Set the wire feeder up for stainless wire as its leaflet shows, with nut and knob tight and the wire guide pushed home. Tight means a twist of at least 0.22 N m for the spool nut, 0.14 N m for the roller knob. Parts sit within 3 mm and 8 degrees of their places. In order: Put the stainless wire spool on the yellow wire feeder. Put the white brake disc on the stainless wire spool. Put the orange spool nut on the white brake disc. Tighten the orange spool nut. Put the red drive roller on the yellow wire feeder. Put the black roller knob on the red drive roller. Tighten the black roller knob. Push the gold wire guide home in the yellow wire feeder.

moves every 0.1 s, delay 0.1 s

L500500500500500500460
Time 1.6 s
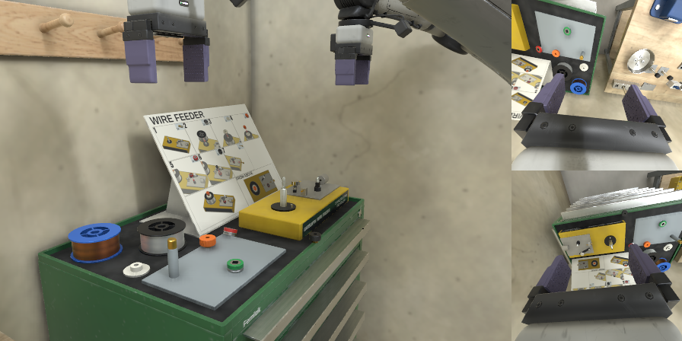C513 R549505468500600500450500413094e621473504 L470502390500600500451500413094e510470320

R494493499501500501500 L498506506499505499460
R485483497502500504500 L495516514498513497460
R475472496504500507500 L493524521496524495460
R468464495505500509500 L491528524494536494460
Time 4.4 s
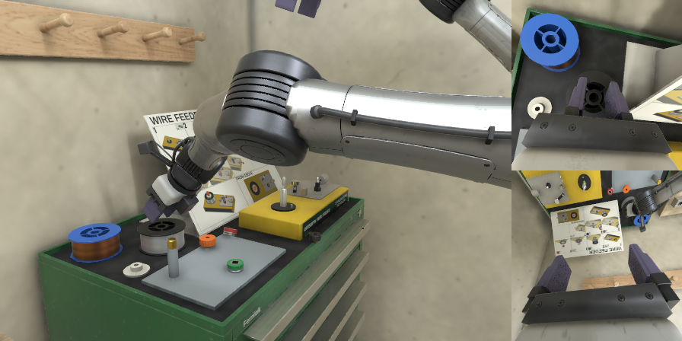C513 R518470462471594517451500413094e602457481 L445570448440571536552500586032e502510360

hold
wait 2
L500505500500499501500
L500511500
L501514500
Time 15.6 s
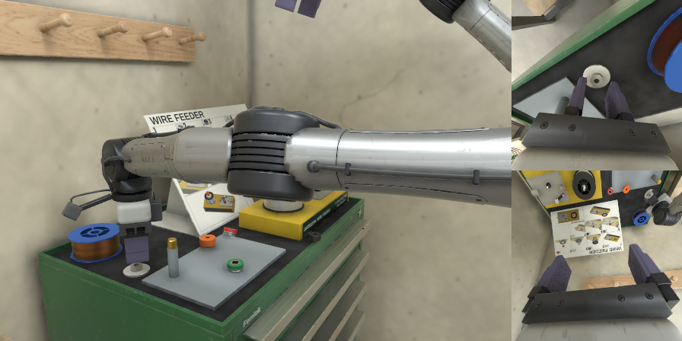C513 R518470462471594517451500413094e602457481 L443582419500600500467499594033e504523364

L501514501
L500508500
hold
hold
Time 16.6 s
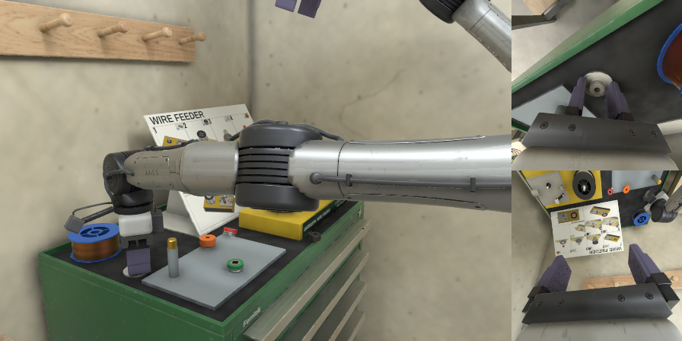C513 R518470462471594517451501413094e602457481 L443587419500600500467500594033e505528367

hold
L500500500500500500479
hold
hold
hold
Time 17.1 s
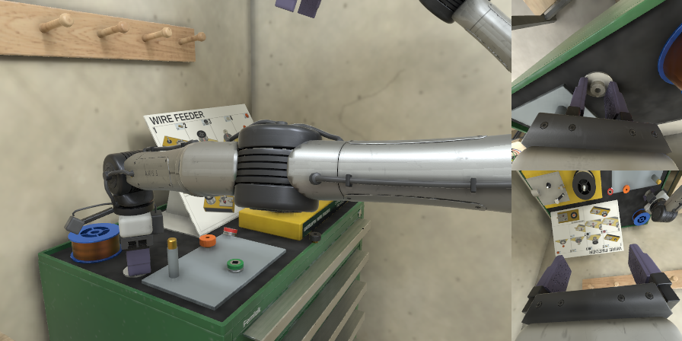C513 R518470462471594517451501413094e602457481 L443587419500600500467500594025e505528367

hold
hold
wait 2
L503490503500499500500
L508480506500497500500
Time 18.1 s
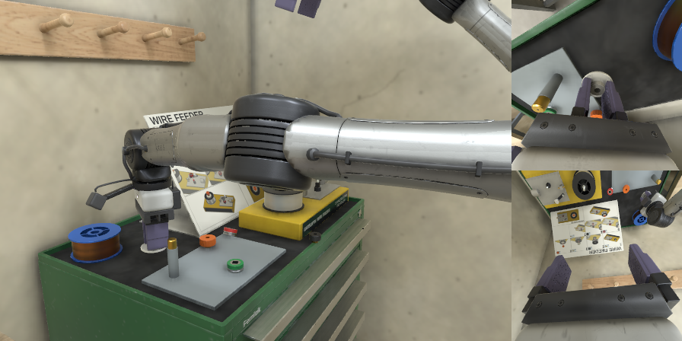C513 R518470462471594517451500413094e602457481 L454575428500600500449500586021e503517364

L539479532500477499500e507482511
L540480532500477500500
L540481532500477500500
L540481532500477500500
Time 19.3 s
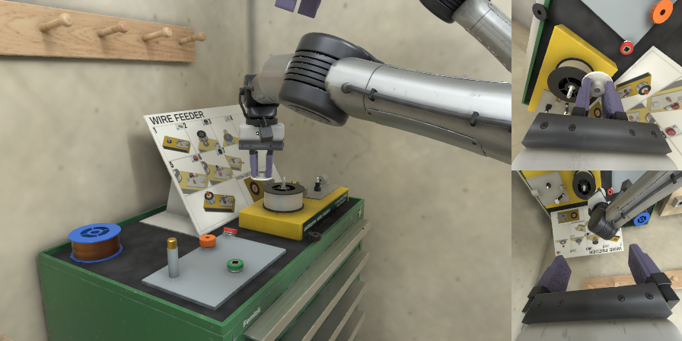C513 R518470462471594517451501413094e602457481 L503554468500600500400500507021e521502387

L528499522501489500500e520502519
L517505513501495500500e512503512
L506506505
L501502502
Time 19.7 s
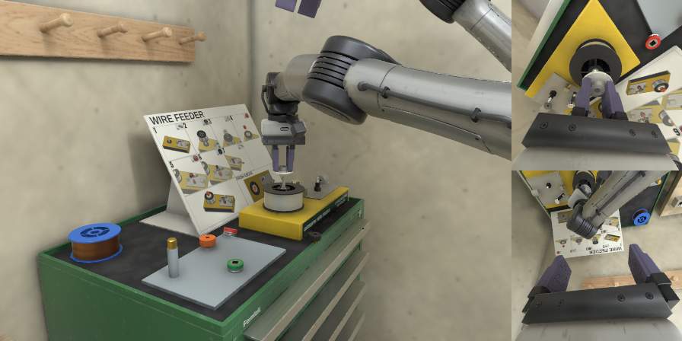C513 R518470462471594517451501413094e602457481 L513554476500600500400500492021e530503396

hold
hold
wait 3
L501504500
L502507500
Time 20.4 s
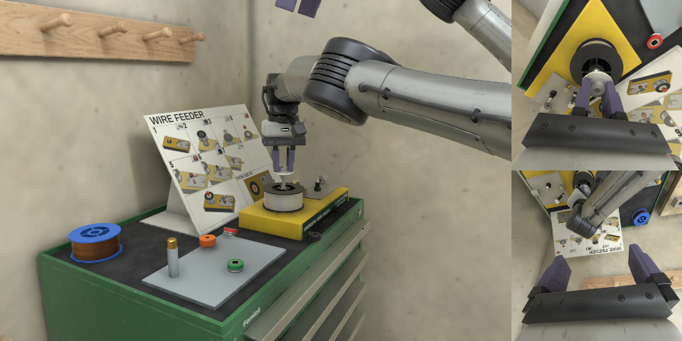C513 R518470462471594517451501413094e602457481 L513555477500600500400500493021e530503397

L501509500
L500508500
L500505500
L500502500
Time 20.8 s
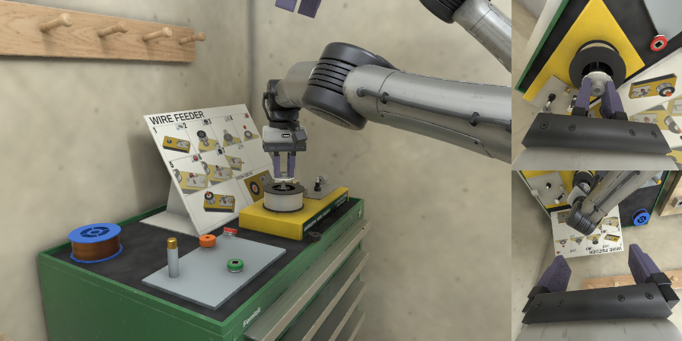C513 R518470462471594517451501413094e602457481 L513558477500600500400500493021e530505397

hold
hold
L500506500
L500512500
L500514500
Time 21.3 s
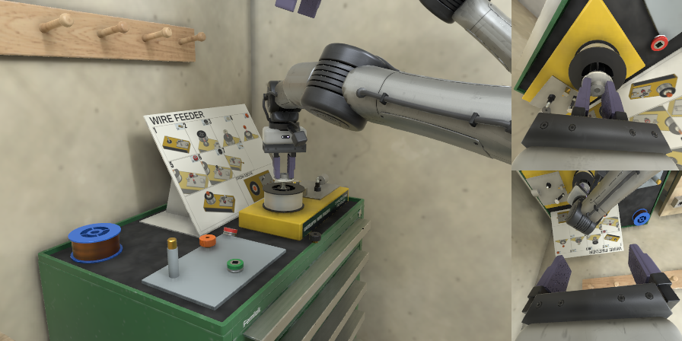C513 R518470462471594517451501413094e602457481 L513560477500600500400500493021e529506397

L500511500
L500506500
hold
hold
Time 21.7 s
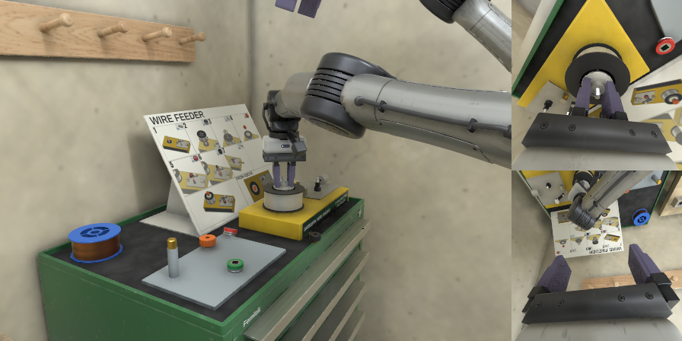C513 R518470462471594517451501413094e602457481 L513563477500600500400500493021e529508397

L500500500500500499525
hold
hold
hold
hold
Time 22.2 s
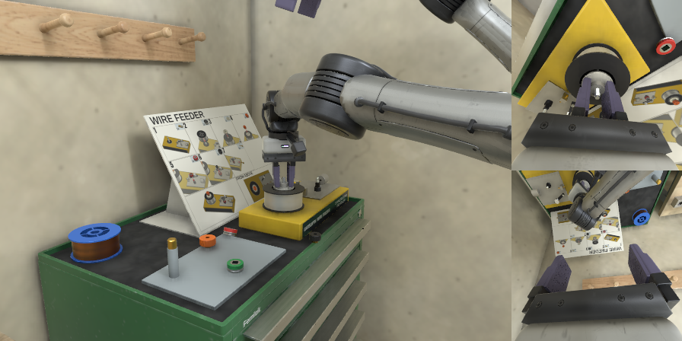C513 R518470462471594517451501413094e602457481 L513563477501600500400501493021e529508397

hold
hold
hold
hold
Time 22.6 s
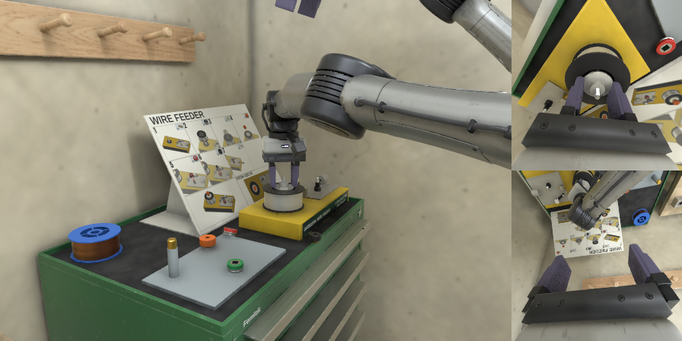C513 R518470462471594517451501413094e602457481 L513563477501600500400501493044e529508397

hold
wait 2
L500487500
L498475498500497500500
L488475491500489501500
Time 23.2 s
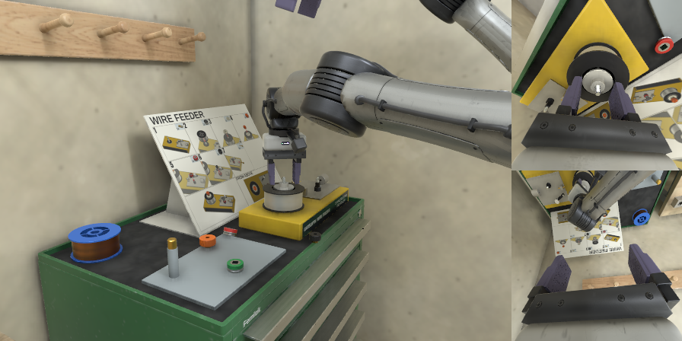C513 R518470462471594517451501413094e602457481 L513560477501600500400501492046e529507397

L478484482499481500500e487484483
L467496472499471500500e478489476
L461506467500464500500e473493471
L459515464500460500500e473498470
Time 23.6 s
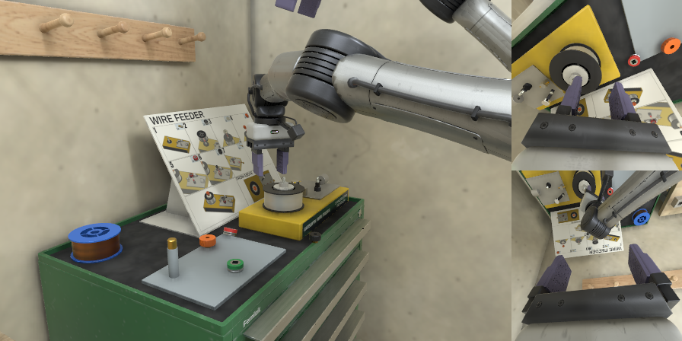C513 R518470462471594517451500413094e602457481 L503555468500600500408500460046e524501390

L459518464500460500500e476500472
L460521466500460500500e479504474
L461522467500460500500e481507477
L462526468500460500500e484510479
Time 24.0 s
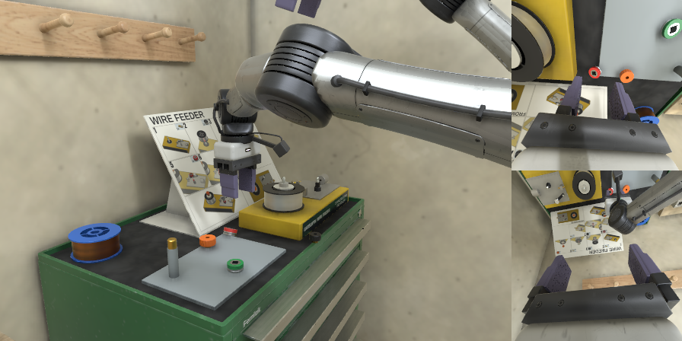C513 R518470462471594517451500413094e602457481 L484564451500600500453500412046e512502376

L465528470500464500500e487511483
L475527478500475500500e490514489
L485522487500487500500e494513494
L494514495
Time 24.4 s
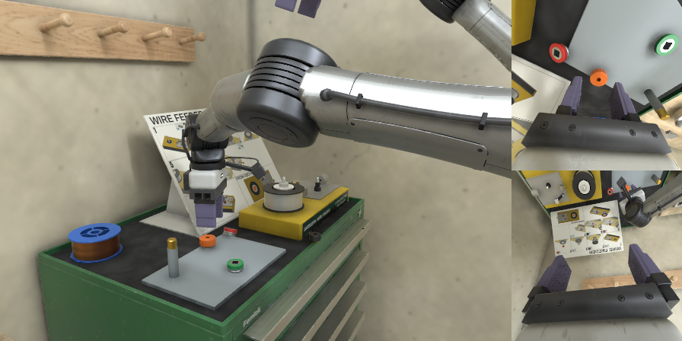C513 R518470462471594517451500413094e602457481 L473575441500600500489500401046e507508370

hold
hold
hold
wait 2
L500500500
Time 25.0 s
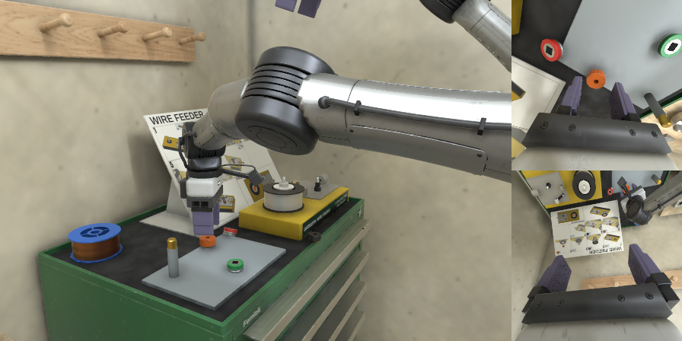C513 R518470462471594517451501413094e602457481 L472576441500600500490500401046e507508370

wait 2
L500508501
L500516501
L501520501
L501517500
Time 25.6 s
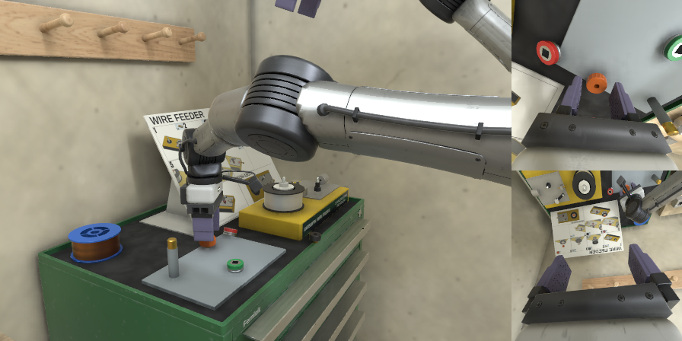C513 R518470462471594517451501413094e602457481 L472581441500600500490500401046e507511371

L500511500
hold
hold
hold
L500499500500500500477
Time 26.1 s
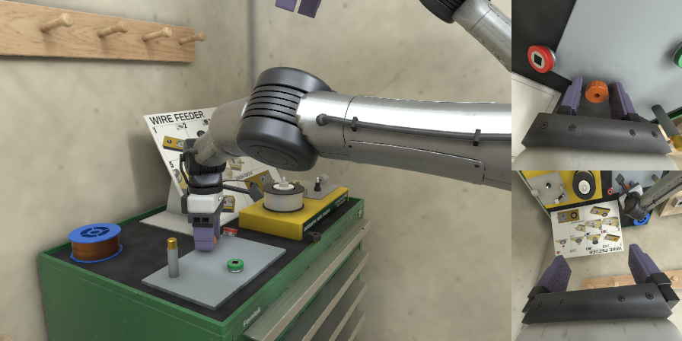C513 R518470462471594517451501413094e602457481 L473584441500600500490500401046e507514371

hold
L500500500
hold
hold
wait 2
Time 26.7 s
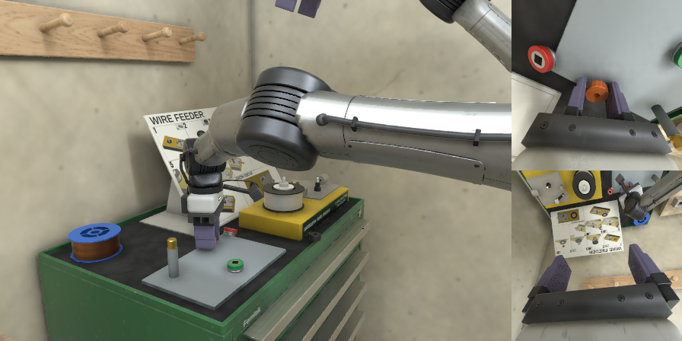C513 R518470462471594517451501413094e602457481 L473584441500600500490500401033e507514371

hold
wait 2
L503489502500498500500
L507477506500493500500
L516469515500481501500e508476508
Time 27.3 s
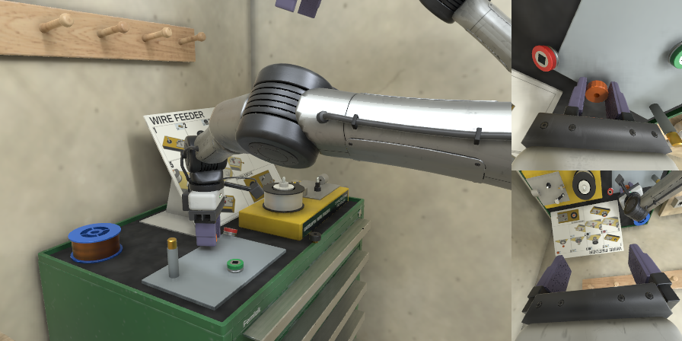C513 R518470462471594517451501413094e602457481 L473581442500600500492500400033e507513371

L526470522500469500500e513475515
L534470527500462500500e515478518
L536472528500460499500e514487518
L536473529500459499500e518487520
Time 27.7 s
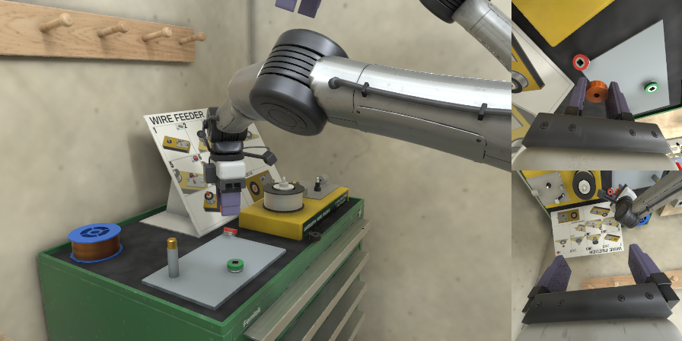C513 R518470462471594517451501413094e602457481 L487567453500600500544500410033e513502378

L536474530500459500500
L537474531500459500500
L537476531500459500500e523495524
L536480530500461500500e525497523
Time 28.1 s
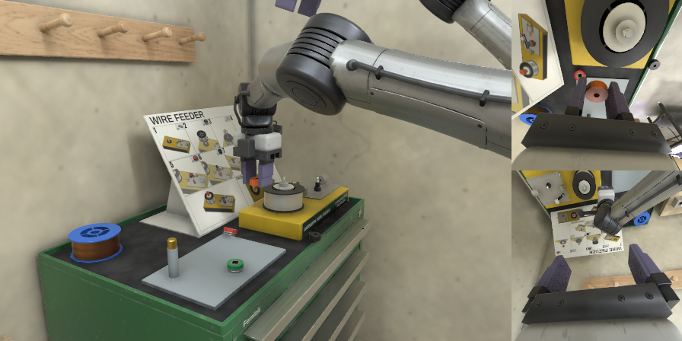C513 R518470462471594517451501413094e602457481 L502556466500600500587500451033e523497388

L534485528500466500500
L526494521500478500500
L515503512500490500500
L506505505
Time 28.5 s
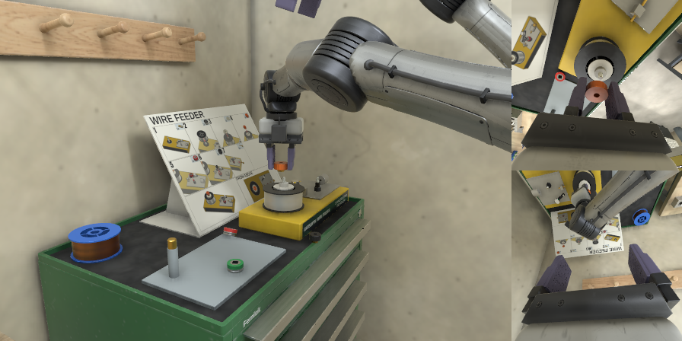C513 R518470462471594517451501413094e602457481 L512553475500600500599500483033e531497395

hold
hold
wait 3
L500500500500499500500
hold
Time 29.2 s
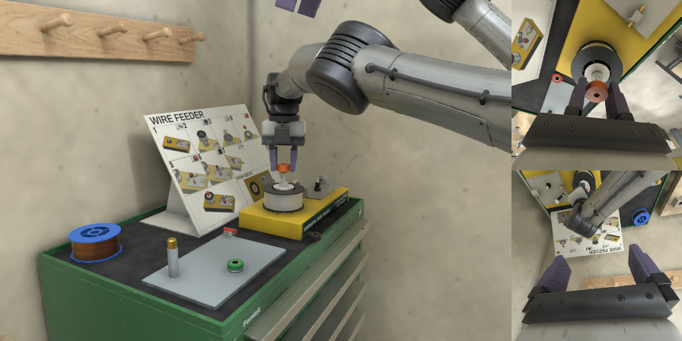C513 R518470462471594517451501413094e602457481 L513554476500600500599500484033e532498397

hold
L500505500
L500511499
L500514499
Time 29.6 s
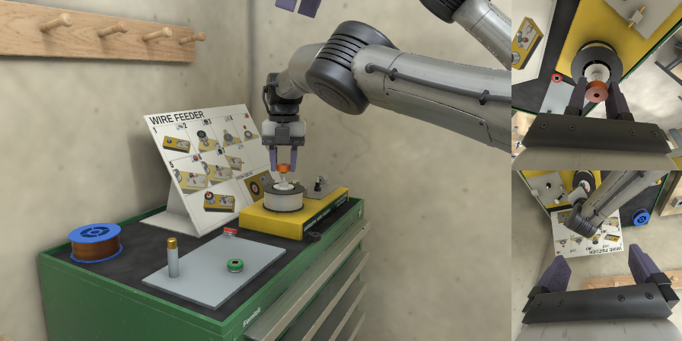C513 R518470462471594517451501413094e602457481 L513555476500600500599500485033e531499396

L500512500
L500507500
hold
hold
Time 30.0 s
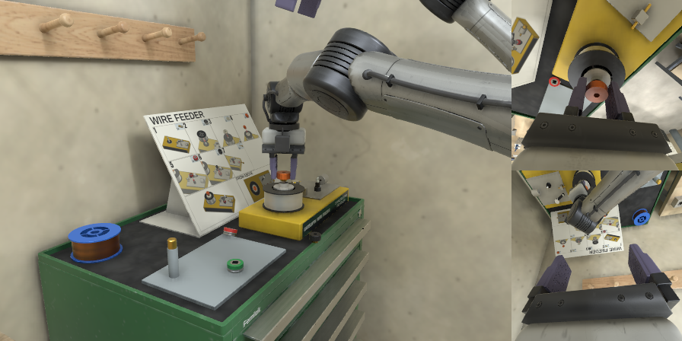C513 R518470462471594517451501413094e602457481 L513558476500600500599500485033e531501397

L499503500500514500500
L499502500500529500500e500502500
L499502500500543501500
L499502500500553501500
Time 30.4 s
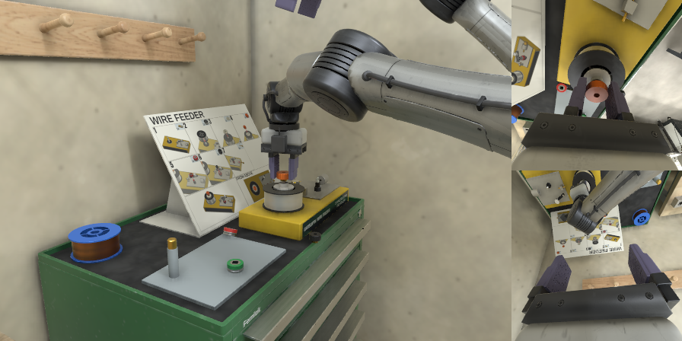C513 R518470462471594517451501413094e602457481 L513558476500600500587500450033e531501396

L498502500500558500500e497505499
L498502500500559500500
L498502501500559501500
L498501501500558500500
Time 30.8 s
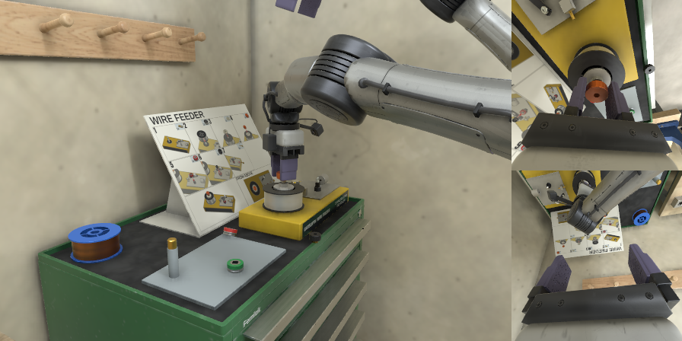C513 R518470462471594517451501413094e602457481 L513558475500600500520500402033e529503396

L498501501501558500500e497505499
L498501501501559500500
L498501501501559500500
L498501502501559500500e499505500
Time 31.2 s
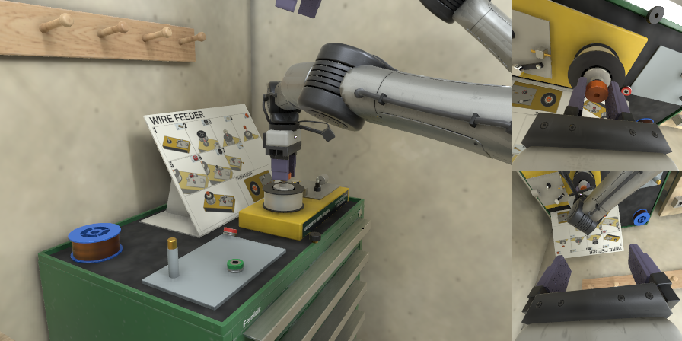C513 R518470462471594517451501413094e602457481 L513559475500600500440500420033e528506395

L499501502501559500500
L499501502501558500500
L499500502501559500500e500502502
L499500502501559500500
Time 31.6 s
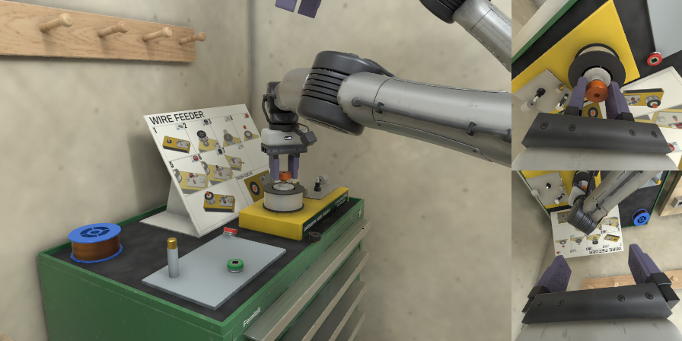C513 R518470462471594517451500413094e602457481 L513559475500600500400500493033e528507395

L500500502501559500500
L500500502501558500500
L500500502501558500500e500502502
L500500502500559500500
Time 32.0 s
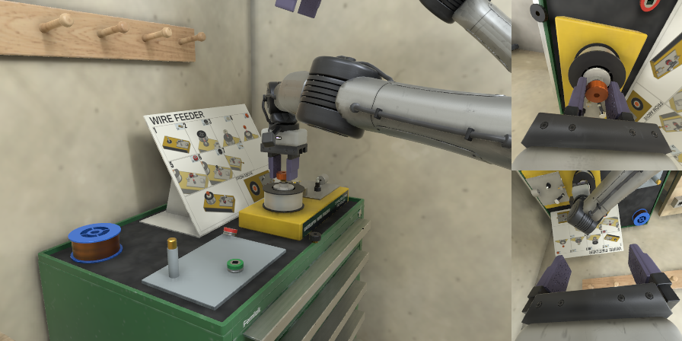C513 R518470462471594517451500413094e602457481 L513559475501600500421500562033e527508395

L500500501500559500500
L500500501500559500500
L500500501500559500500e500502500
L500500501500559499500
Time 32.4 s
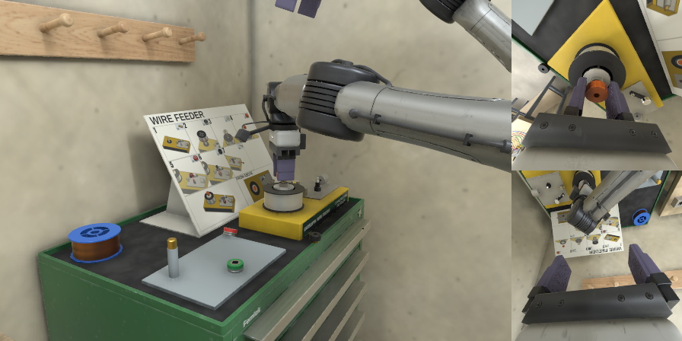C513 R518470462471594517451500413094e602457481 L513559475500600500506500600033e527510395

L500500500500559500500
L500500500500558500500e499502499
L500500500500558500500
L500500500500554500500
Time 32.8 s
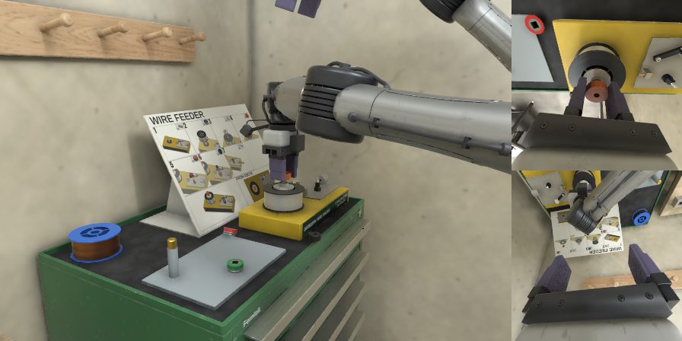C513 R518470462471594517451501413094e602457481 L513559475500600499579500561033e527511395

L500500500500534500500
L500500500500513500500
hold
hold
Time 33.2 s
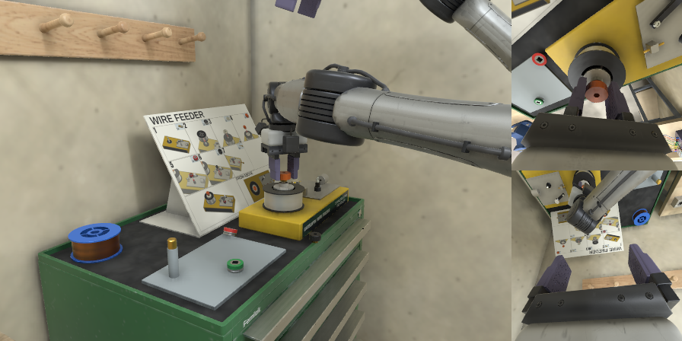C513 R518470462471594517451501413094e602457481 L513559475500600499594500534033e527512395

L500500500500499500510
L500500500500494500507e501496500
L500500500500474500500
L500500500500453500500
L500500500500442500500e501497501
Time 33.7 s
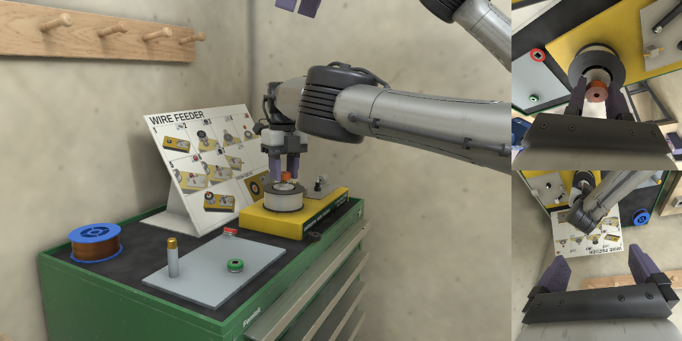C513 R518470462471594517451501413094e602457481 L513559475500600499587500549033e527511395

L500500501500439500500
L500499501500439500500
L500500500500440500500e500498499
L500500500500439500500
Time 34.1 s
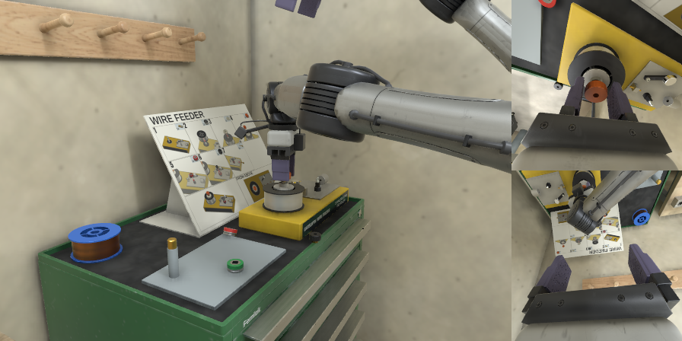C513 R518470462471594517451501413094e602457481 L513559476500600500508500600040e527510395

L499500500500439500500e501495500
L500500500500440500500
L500499500500440500500
L500500500500439500500e501496500
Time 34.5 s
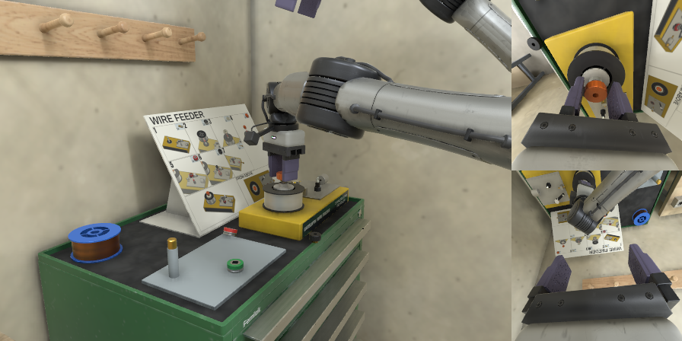C513 R518470462471594517451501413094e602457481 L513559476500600500436500577040e527509395

L500500500500439500500
L500500500500440500500
L500500500500440500500e502495501
L500500500500439500500
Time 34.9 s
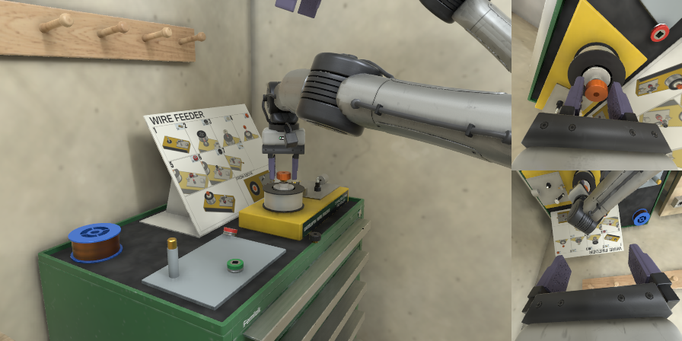C513 R518470462471594517451501413094e602457481 L513559476500600500401500488040e528507395

L500499500500439500500
L500500500500439500500e502496501
L499500500500440500500
R500500500 L500500500500440499500e503494501
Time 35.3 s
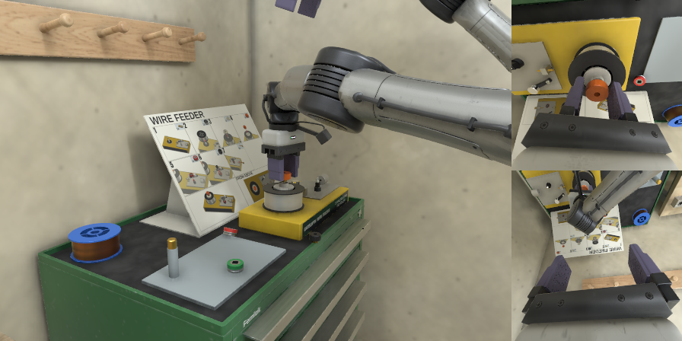C513 R518470462471594517451501413094e602457481 L513559476500600500438500422040e528505396

L500500499500439499500
L500499500500439500500
L500500500500439500500
L500500500500440500500e503494501
